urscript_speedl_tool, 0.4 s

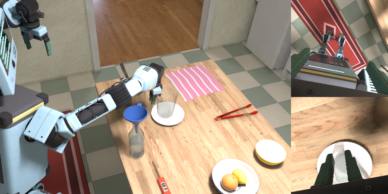R 50 1133 1206, -7 100 -2, -31 0 95, 22. L -485 760 1149, 0 100 0, 90 0 -43, 110. Camera 2188, 1 68 74, 100 -1 0

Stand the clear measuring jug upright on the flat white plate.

speedl(in_tool([-0.001, 0.000, 0.011, 0.00, 0.00, 0.00]), a=5) # right
rq_move(255) # right
speedl(in_tool([0.000, 0.000, 0.000, 0.00, 0.00, 0.00]), a=5) # left
rq_move(0) # left
